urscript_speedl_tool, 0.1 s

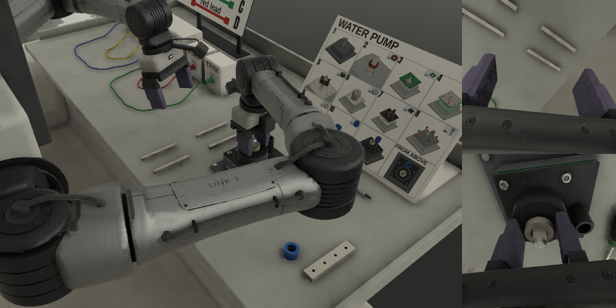R 58 595 762, -1 100 0, 76 0 65, 40. L -127 514 842, 22 97 -13, -50 0 -86, 94. Base. Camera 687, 1 64 77, 100 -1 0

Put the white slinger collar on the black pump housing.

speedl(in_tool([0.000, 0.000, 0.000, 0.00, 0.00, 0.00]), a=5) # right
rq_move(134) # right
speedl(in_tool([0.000, 0.000, 0.000, 0.00, 0.00, 0.00]), a=5) # left
rq_move(1) # left
set_base([0.000, 0.000, 0.00])
